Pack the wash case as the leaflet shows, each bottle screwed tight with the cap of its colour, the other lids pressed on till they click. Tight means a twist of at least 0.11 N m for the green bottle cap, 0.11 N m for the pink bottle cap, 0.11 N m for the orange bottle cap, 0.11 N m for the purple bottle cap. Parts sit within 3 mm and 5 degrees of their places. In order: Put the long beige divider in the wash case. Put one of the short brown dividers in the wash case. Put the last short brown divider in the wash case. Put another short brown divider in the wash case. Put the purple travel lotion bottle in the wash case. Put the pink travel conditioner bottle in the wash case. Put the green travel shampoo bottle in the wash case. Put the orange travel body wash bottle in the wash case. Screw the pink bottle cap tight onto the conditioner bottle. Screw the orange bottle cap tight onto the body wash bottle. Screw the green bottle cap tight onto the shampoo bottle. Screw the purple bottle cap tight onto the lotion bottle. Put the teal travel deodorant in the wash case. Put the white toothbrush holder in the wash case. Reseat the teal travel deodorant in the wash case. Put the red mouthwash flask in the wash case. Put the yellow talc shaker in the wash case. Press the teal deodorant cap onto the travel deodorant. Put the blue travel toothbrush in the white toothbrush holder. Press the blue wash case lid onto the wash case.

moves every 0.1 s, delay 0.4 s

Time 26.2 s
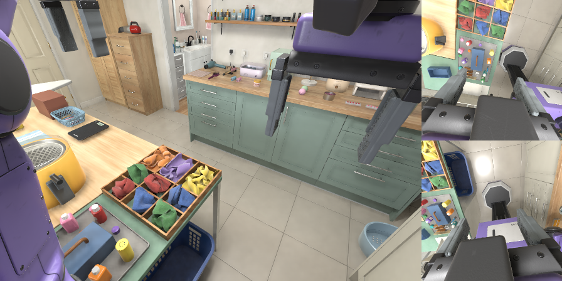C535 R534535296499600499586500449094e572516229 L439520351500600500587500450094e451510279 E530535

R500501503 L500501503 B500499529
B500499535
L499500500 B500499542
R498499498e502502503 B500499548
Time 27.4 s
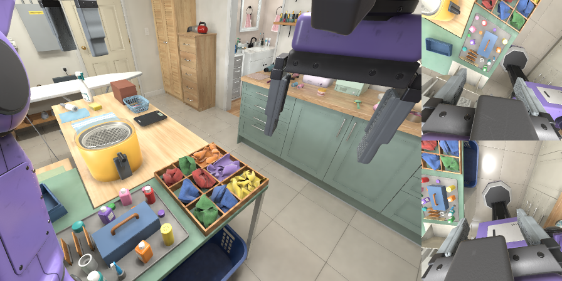C535 R533535296499600500586501449094e574517230 L439519351500600500587500450094e453510282 E530535

R500500500 B500499584
B501499586
B501499587
B500499587
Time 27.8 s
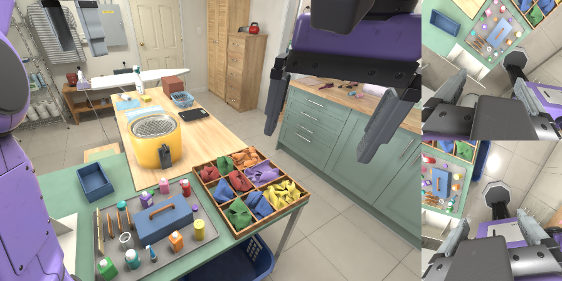C535 R533535296500600500586500449094e574517230 L439519351500600500587500450094e454510283 E530535

B500499586
B501499585
B501499584
B501499582
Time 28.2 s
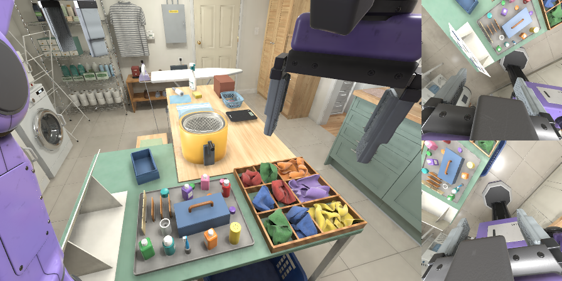C535 R533535296499600500586500449094e574517229 L439520351500600500587500450094e454510282 E530535

B501499579
B501499576
B500499572
B500499567
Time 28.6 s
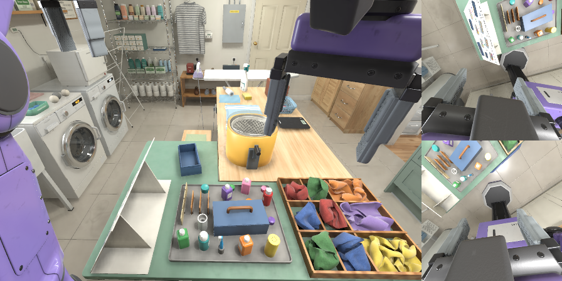C535 R533535296500600500586500449094e574517230 L439520351500600500587500450094e454510282 E530535

L501499499 B501499561
B501499556
R502500500 B501499552
B501499546
